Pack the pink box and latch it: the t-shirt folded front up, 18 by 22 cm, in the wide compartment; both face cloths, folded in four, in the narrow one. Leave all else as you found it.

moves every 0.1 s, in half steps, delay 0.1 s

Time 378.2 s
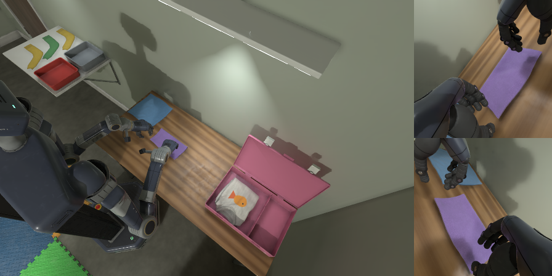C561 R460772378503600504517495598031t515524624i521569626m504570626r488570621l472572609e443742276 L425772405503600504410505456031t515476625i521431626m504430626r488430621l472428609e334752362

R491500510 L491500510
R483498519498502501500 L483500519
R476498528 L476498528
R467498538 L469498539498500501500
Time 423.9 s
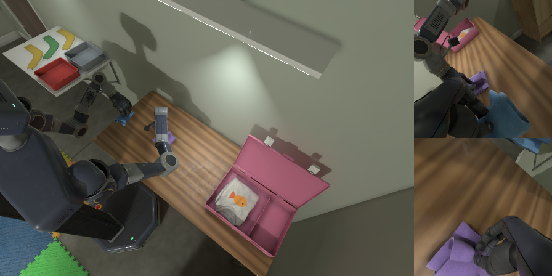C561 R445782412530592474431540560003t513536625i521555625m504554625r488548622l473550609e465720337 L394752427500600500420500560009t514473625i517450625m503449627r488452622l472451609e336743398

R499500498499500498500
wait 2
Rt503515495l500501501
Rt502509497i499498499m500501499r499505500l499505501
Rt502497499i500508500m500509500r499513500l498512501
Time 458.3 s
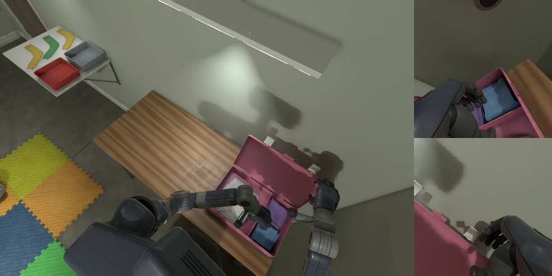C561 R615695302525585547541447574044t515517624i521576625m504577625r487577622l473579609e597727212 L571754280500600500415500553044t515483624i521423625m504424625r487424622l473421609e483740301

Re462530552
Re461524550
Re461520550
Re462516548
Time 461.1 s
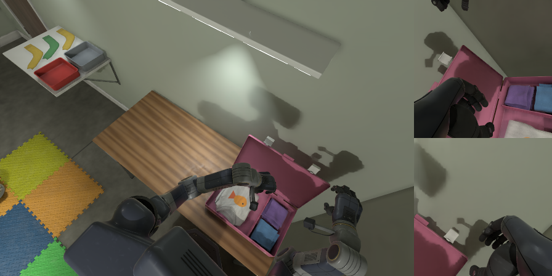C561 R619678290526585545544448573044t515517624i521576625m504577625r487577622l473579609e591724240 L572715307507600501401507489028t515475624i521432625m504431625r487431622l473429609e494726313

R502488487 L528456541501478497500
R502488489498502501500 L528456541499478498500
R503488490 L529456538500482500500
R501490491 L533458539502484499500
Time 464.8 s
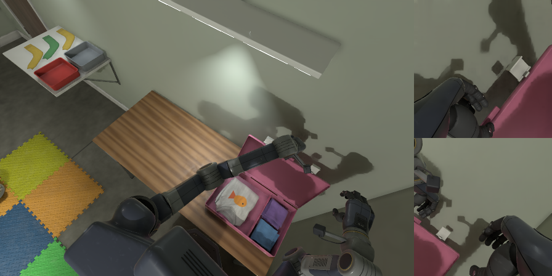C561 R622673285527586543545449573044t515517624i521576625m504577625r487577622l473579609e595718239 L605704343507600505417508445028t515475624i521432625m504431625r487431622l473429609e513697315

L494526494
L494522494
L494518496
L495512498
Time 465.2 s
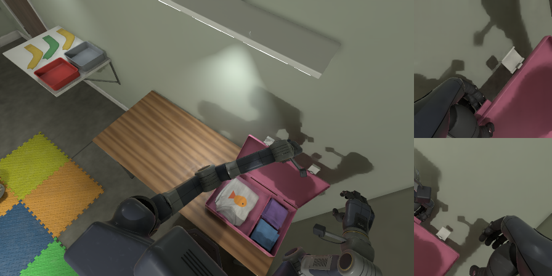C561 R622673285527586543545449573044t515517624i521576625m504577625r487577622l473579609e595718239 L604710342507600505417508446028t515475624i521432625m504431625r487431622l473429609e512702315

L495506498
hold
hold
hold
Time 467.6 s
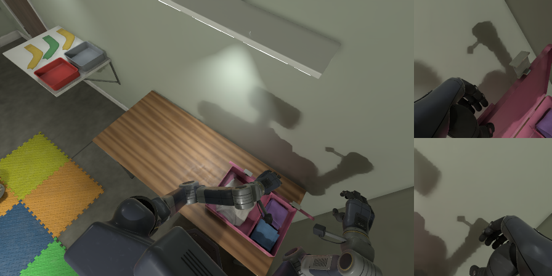C561 R622673285527586543545449573044t515517624i521576625m504577625r487577622l473579609e596718239 L579713309531593518420536451029t515475624i521431625m504431625r487431622l473429609e493731308

L470520464504502492500
L471520466504502492500
L471522468504502494500
L473526467504504494500
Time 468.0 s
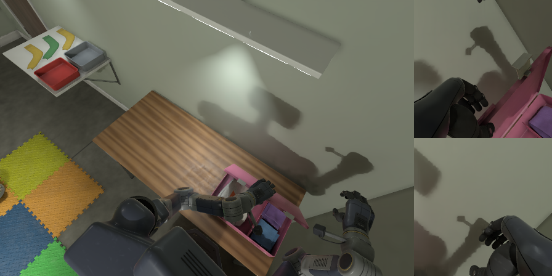C561 R622673285527586544545449573044t515517624i521576625m504577625r487577622l473579609e596718239 L573717301536591520422541454029t515475624i521431625m504431625r487431622l473429609e486738303

L473526467504504494500t500498500
L473526467504504494500
L474528469504504494500
L477528472502504495500
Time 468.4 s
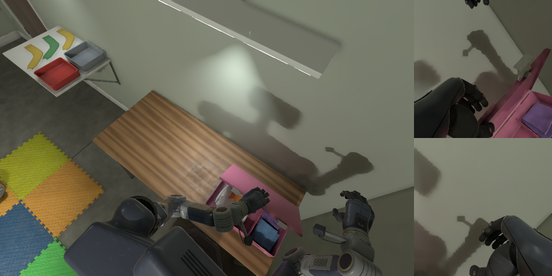C561 R622673285527586543545449573044t515517624i521576625m504577625r487577622l473579609e596718239 L568723294541589522422547458028t515475624i521431625m504431625r487431622l473429609e477745297

L481524477502502495500t500498500
L483520483501502496500
L488514490501502497500
L494508494
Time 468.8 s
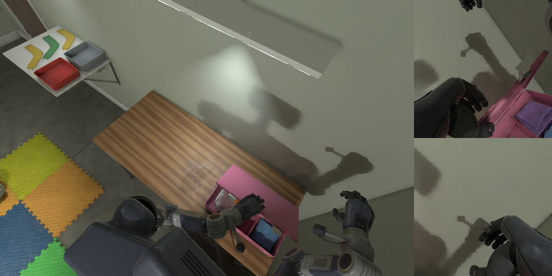C561 R622673285527586544545449573044t515517624i521576625m504577625r487577622l473579609e595718239 L565728290544587522423550460028t515474625i521431625m504431625r487431622l473429609e467749289

L497502497t499499500
hold
hold
L494504496t500508500i500492500m500492500r500492500l500492500
L493510492499502498500t500513500i500489500m500489500r500489500l500490500
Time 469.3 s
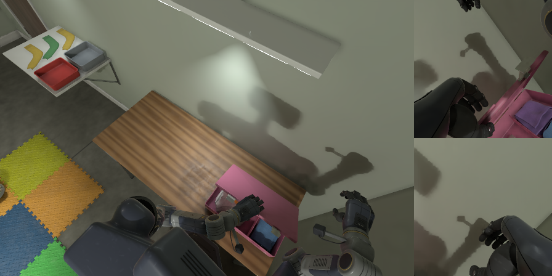C561 R622673285527586543545449573044t515517624i521576625m504577625r487577622l473579609e595718239 L565729289544587523423550460028t515475625i521431625m504431625r487431622l473429609e465750287

L491518488501502497500t500514499l500491500
L490526484503502497500t499510499l500495500
L489534483502504495500
L489536483502504495500
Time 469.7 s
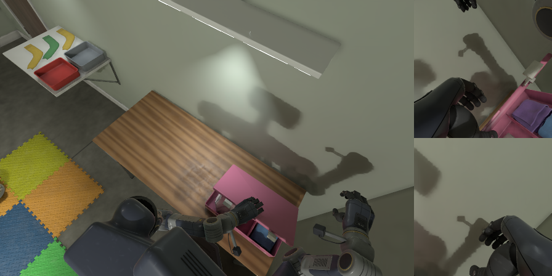C561 R622673285527586543545449573044t515517624i521576625m504577625r487577622l473579609e595718239 L563733287546586523423551462054t515489624i521421625m504421625r487421622l473419609e459751281

L487536481502504495500t500499500
L488536483t500497500
L486536486501502497500t500495500
L487536488501502496500t500494500e456486437
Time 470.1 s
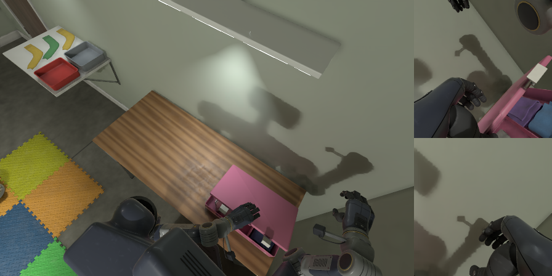C561 R622673285527586544545449573044t515517624i521576625m504577625r487577622l473579609e595718239 L561741283549584523424554464057t515492624i521421625m504420625r487420622l473418609e447752268

L489536487501502496500t500494500
L489536487501504497500t500494500
L489538487501504497500t500494500
L490538491t500494500
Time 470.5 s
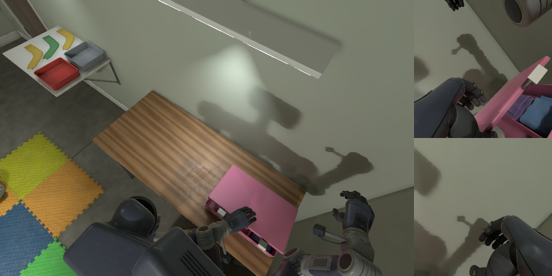C561 R622673285527586544545449573044t515517624i521576625m504577625r487577622l473579609e595718239 L559749280552583522425556466053t515488624i521421625m504420625r487420622l473418609e439748256

L493538492
L493538492t500495500
L494538494
L496534495
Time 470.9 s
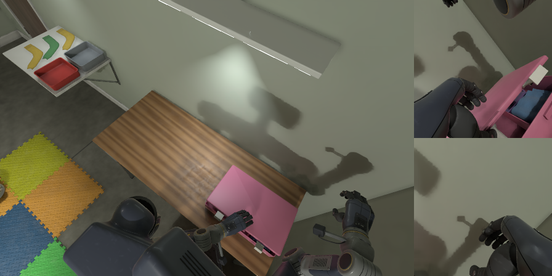C561 R622673285527586543545449573044t515517624i521576625m504577625r487577622l473579609e595718239 L558758278552582522425557467050t515486624i521421625m504420625r487420622l473418609e434746250

L497524497
L497516499
L497508499t500498500
L494504496
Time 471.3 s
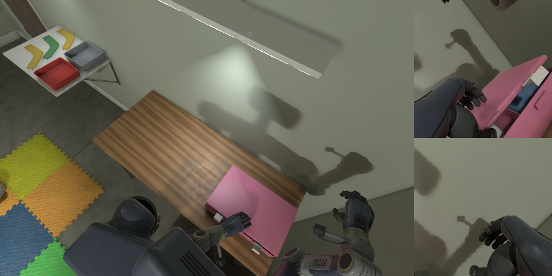C561 R622673285527586543545449573044t515517624i521576625m504577625r487577622l473579609e595718239 L557764278553582522425557467049t515485624i521421625m504420625r487420622l473418609e433744247

L491504493
L490508489
L490510489
L491508488t499499500
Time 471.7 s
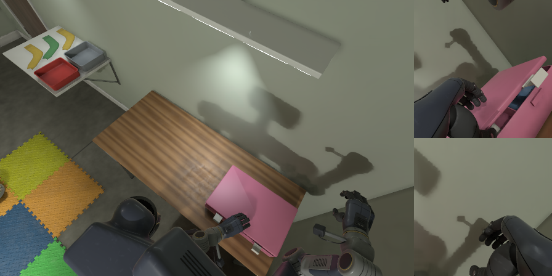C561 R622673285527586543545449573044t515517624i521576625m504577625r487577622l473579609e595718239 L556766276552582522425557467049t515484624i521421625m504420625r487420622l473418609e432743244

L490506489t499500500
L489502487
L490500489
L493498492
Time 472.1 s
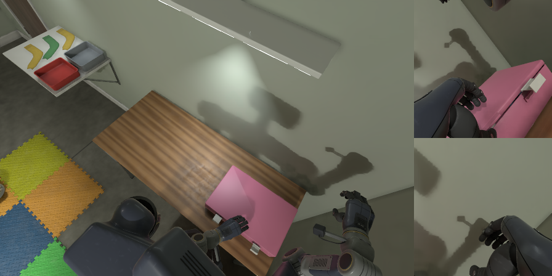C561 R622673285527586543545449573044t515517624i521576625m504577625r487577622l473579609e595718239 L554767274552582522425557467050t515485624i521421625m504420625r487420622l473418609e430740240

Lt501501500
L497500499
hold
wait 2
L497496499
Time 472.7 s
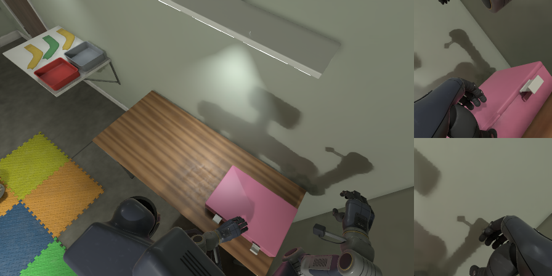C561 R622673285527586543545449573044t515517624i521576625m504577625r487577622l473579609e595719239 L554767273552582522425557467050t515485624i521421625m504420625r487420622l473418609e430739239

L496492499
L492486501501498502500
L490482502499498504500
L486476503498498505500
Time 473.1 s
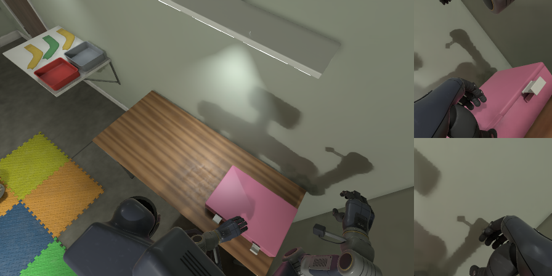C561 R622673285527586543545449573044t515517624i521576625m504577625r487577622l473579609e595719239 L553765273551583523424556466050t515485624i521421625m504420625r487420622l473418609e429739239

L481472507498496505500
L478474510498494505500
L476478515496494508500
L471480519496496508500
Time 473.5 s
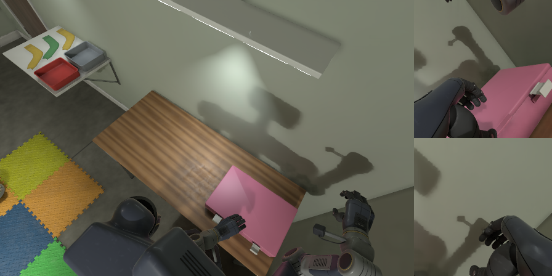C561 R622673285527586544545449573044t515517624i521576625m504577625r487577622l473579609e595719239 L549760275547585522423552463050t515485624i521421625m504420625r487420622l473418609e428740241

L471484521498496505500
L471490521498496505500
L471492521498496505500
L476494517498498505500
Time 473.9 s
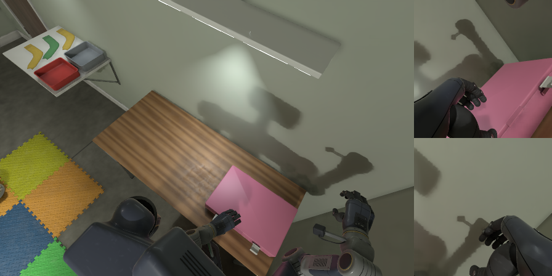C561 R622673285527586544545449573044t515517624i521576625m504577625r487577622l473579609e595719239 L543757280542588522422548459050t515485624i521421625m504420625r487420622l473418609e425739242

L481496513
L487498511501498502500
L492500507
hold
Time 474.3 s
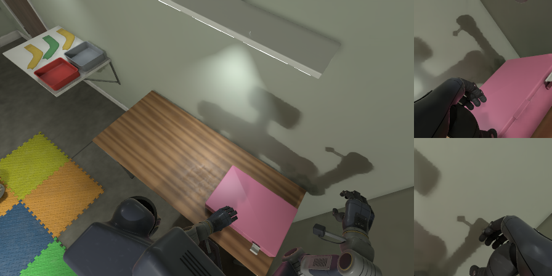C561 R622673285527586543545449573044t515517624i521576625m504577625r487577622l473579609e595718239 L539756283540589522422546458050t515485624i521421625m504420625r487420622l473418609e423738243

L497498499
hold
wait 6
L498502501498500501500t500509500i500492500m500492500r500491500l500492499
L498502505t500517500i500483500m500483500r500483500l500488498
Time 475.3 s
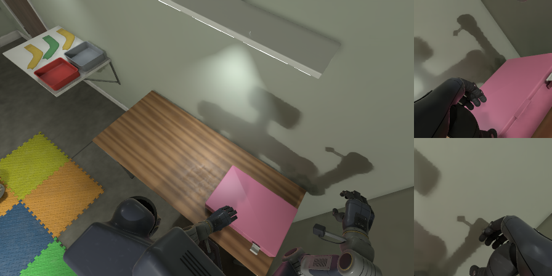C561 R622673285527586543545449573044t515517624i521576625m504577625r487577622l473579609e595718239 L539756283540589522422545458050t515486624i521420625m504420625r487420622l473418609e423738243

L495502508497498503500t500519500m500482500r500481500l500486496
L493504511496496506500i500488500l500492497
L494506517496494508500m500495500l500494497
L493508522496494508500
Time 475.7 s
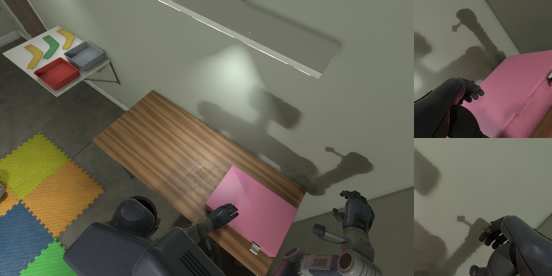C561 R622673285527586543545449573044t515517624i521576625m504577625r487577622l473579609e595718239 L539758285537591520421542455088t515505625i521402625m504402625r487401622l472403606e424739244

L491508522495494510500
L491508522495494510500l500499500
L492506518495494508500
L492504513496496506500
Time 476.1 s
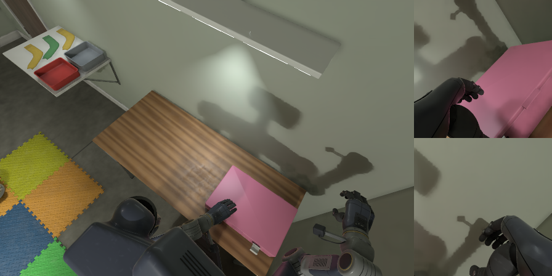C561 R622673285527586543545449573044t515517624i521576625m504577625r487577622l473579609e595718239 L537760290529594518420534450090t515506624i521401625m504401625r487400622l472400605e428742246

L495502508497498503500
L498502505499498503500
hold
L498500501
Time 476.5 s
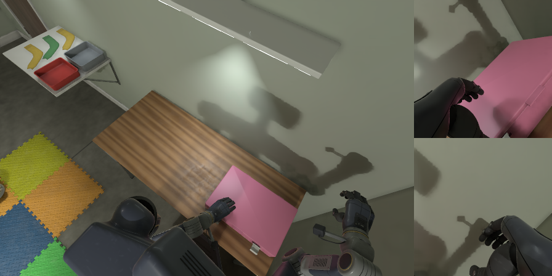C561 R622673285527586543545449573044t515517624i521576625m504577625r487577622l473579609e595718239 L536760292526595517421531448090t515506624i521401625m504401625r487400622l472400605e430743247

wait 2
L497500499
L497502499
L497506499
L497508499
L497512499
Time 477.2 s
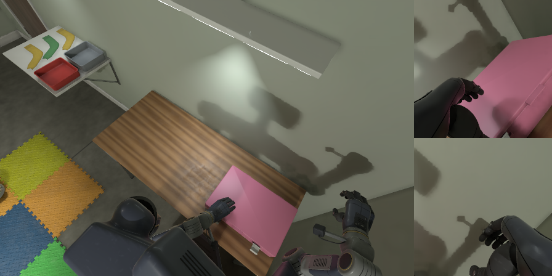C561 R622673285527586543545449573044t515517624i521576625m504577625r487577622l473579609e595718239 L536761292526595517421531448090t515506624i521401625m504401625r487400622l472400605e430743247

L497516499
L497518497
L497518497
L497516497
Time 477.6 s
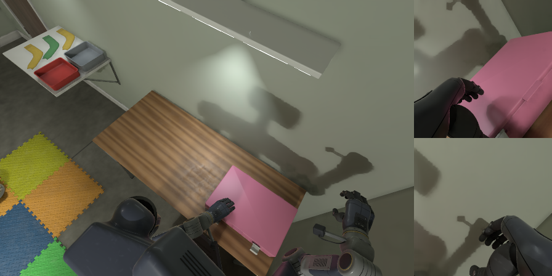C561 R622673285527586543545449573044t515517624i521576625m504577625r487577622l473579609e595718239 L536764292526595517421531448090t515506624i521401625m504401625r487400622l472400605e429742246

L497518497
L498518501
L499516503
L501516504
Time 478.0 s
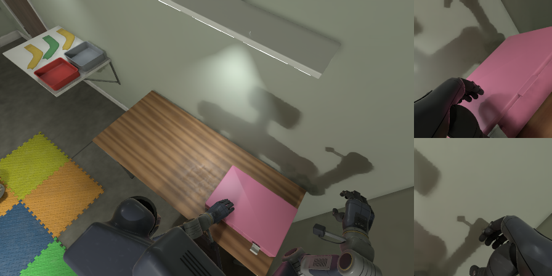C561 R622673285527586543545449573044t515517624i521576625m504577625r487577622l473579609e595718239 L536769292526595517421531448089t515505625i521401625m504401625r487400622l472400605e428741245

L502514506
L501512504t501503499
L501510502
L499506503t500501500
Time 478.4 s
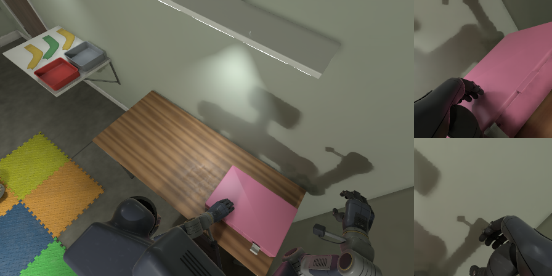C561 R622673285527586543545449573044t515517624i521576625m504577625r487577622l473579609e595718239 L537772293526595517420531448089t515505625i521401625m504401625r487400622l472400605e429742245

L498504501
hold
hold
hold
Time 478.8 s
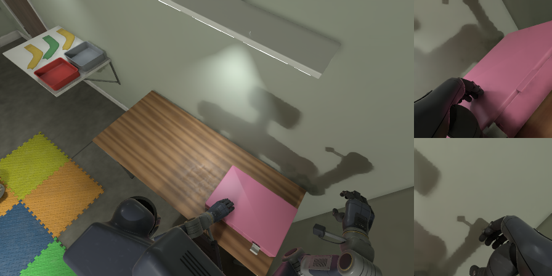C561 R622673285527586544545449573044t515517624i521576625m504577625r487577622l473579609e595718239 L537772293526595517421531448090t515505625i521401625m504401625r487400622l472400605e429742245

Lt501493500
Lt502491500
hold
hold
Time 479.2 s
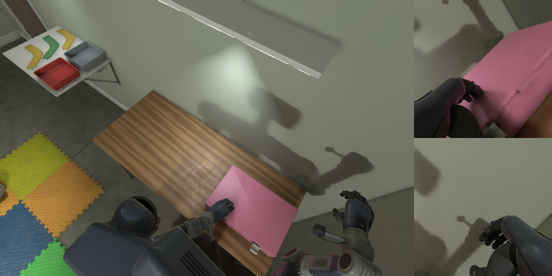C561 R622673285527586543545449573044t515517624i521576625m504577625r487577622l473579609e595719239 L537772293526595517421532448084t516500625i521401625m504400625r487400622l472400605e429742245

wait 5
L497498499t498509500
L497494497
L497484492
L497474491
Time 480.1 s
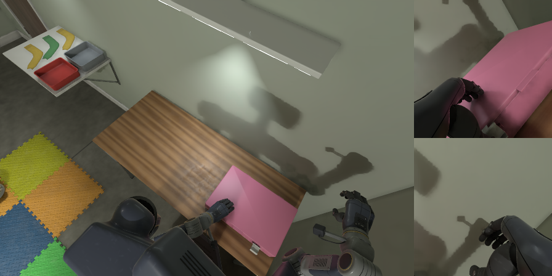C561 R622673285527586543545449573044t515517624i521576625m504577625r487577622l473579609e595719239 L537772293526595517421531448087t516503625i521401625m504401625r487400622l472400605e429742245

L500466489
L506462487500502500500
L513462484
L520464480500504500500
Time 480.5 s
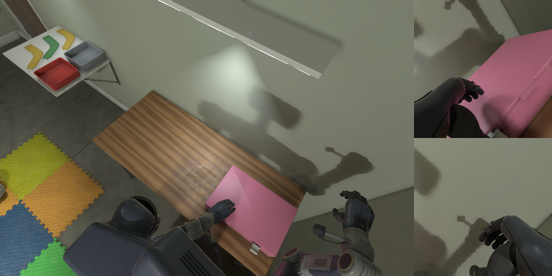C561 R622673285527586544545449573044t515517624i521576625m504577625r487577622l473579609e595718239 L537765290526595517420531448089t515505625i521401625m504401625r487400622l472400605e429743246

L528472477500504500500
L533478475500504500500
L537484472500504500500
L537488472500506500500
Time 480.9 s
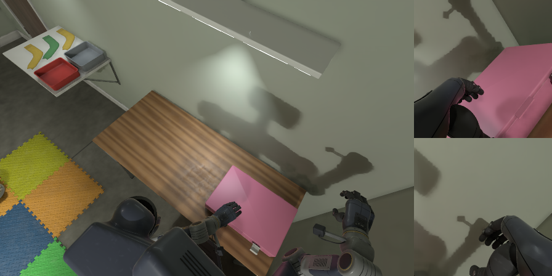C561 R622673285527586543545449573044t515517624i521576625m504577625r487577622l473579609e595718239 L544759286527595516419531450089t515505625i521401625m504401625r487400622l472400605e436747253

L537492472
L536496470499504498500
L536498470499504498500
L536498470500504500500
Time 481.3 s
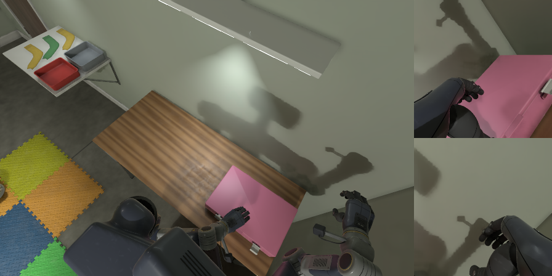C561 R622673285527586543545449573044t515517624i521576625m504577625r487577622l473579609e595718239 L552757280527595515417531453089t515505625i521401625m504401625r487400622l472400605e445751265

L535498472
L535500472500502500500
L536500470499504498500
L536498470499504498500
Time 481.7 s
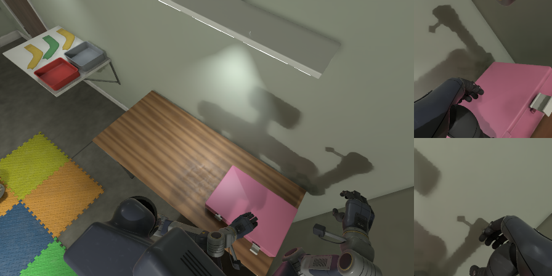C561 R622673285527586543545449573044t515517624i521576625m504577625r487577622l473579609e595718239 L561758273527595515416531455089t515505625i521401625m504401625r487400622l472400605e458752279

L536498470500504500500
L534498471
L534498471498502501500
L534500471498504501500e554480519
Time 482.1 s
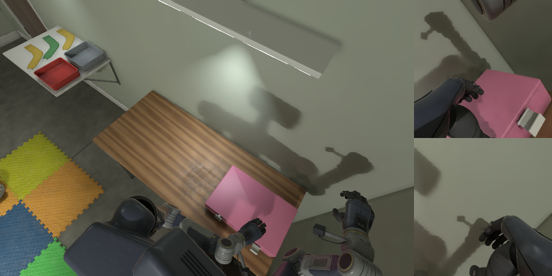C561 R622673285527586543545449573044t515517624i521576625m504577625r487577622l473579609e595718239 L569757267528595515415531457089t515505625i521401625m504401625r487400622l472400605e471749287

L533504473
L529506475499502498500
L524508478499502498500
L519508482
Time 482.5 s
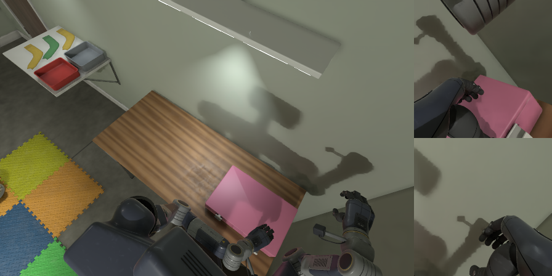C561 R622673285527586543545449573044t515517624i521576625m504577625r487577622l473579609e595718239 L576758262528595514415531458089t515505625i521401625m504401625r487400622l472400605e481745290

L512506487
L508504493
L501502497500502500500
hold
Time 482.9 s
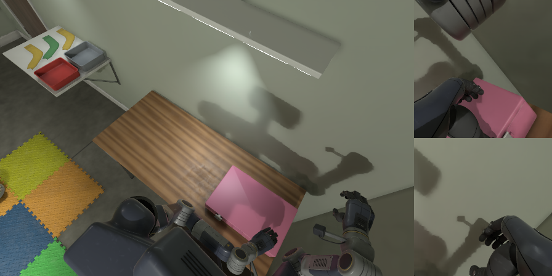C561 R622673285527586543545449573044t515517624i521576625m504577625r487577622l473579609e595718239 L581760258528595513414531459089t515505625i521401625m504401625r487400622l472400605e485744289

hold
hold
L498500501
L498502501
L497506499
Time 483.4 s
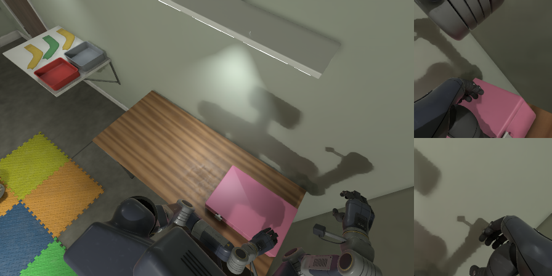C561 R622673285527586544545449573044t515517624i521576625m504577625r487577622l473579609e595718239 L581760258528595513414531459089t515505625i521401625m504401625r487400622l472400605e485744289

L497510499
L497512499
L497514499
L497516499
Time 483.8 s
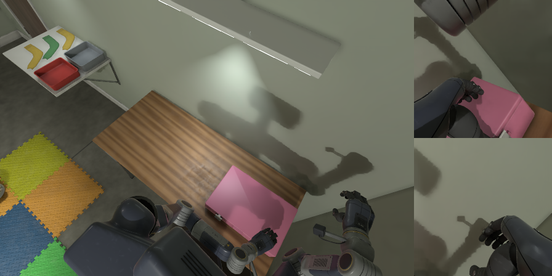C561 R622673285527586543545449573044t515517624i521576625m504577625r487577622l473579609e595718239 L580762258528595513414531459089t515505625i521401625m504401625r487400622l472400605e484744289

L495518498
L495518498
L497518497
L498516501
